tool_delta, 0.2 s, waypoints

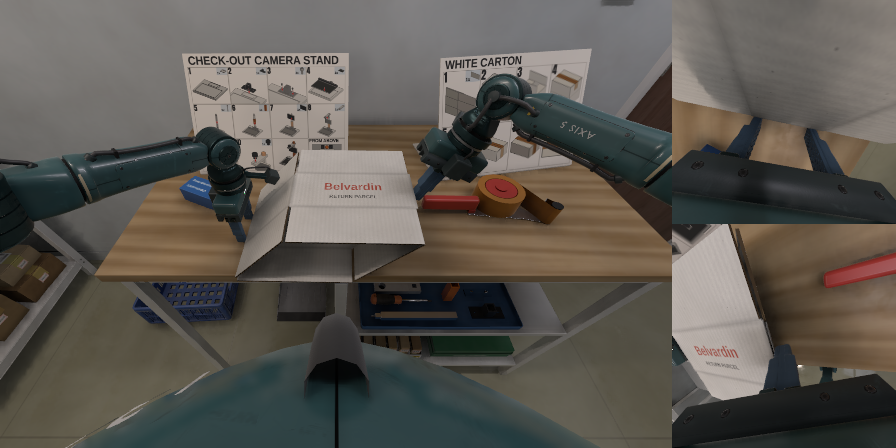R 166 376 423, -42 91 0, 91 42 -2, 0. L -213 488 434, -1 100 0, -2 0 -100, 60. Base. Head 0 48. Camera 1350, 0 74 67, 100 0 0

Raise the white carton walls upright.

R500499502500500500501 L504499501500501500501
